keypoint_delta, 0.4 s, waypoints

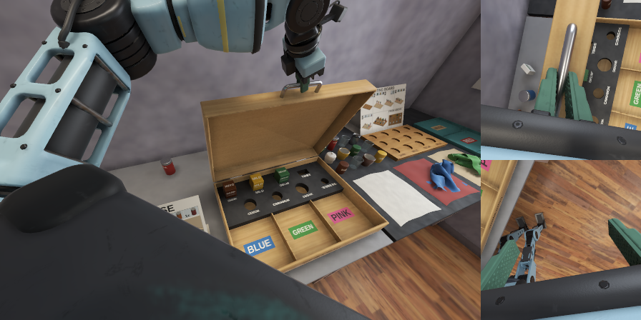R 563 208 85, 0 100 0, 90 0 -43, 110. L 175 153 474, 35 81 48, 31 38 -87, 12. Base. Head 26 43. Camera 1446, 0 68 73, 100 0 0

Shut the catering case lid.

R501500500 L522512455495499504502509485 B500500500 E500500
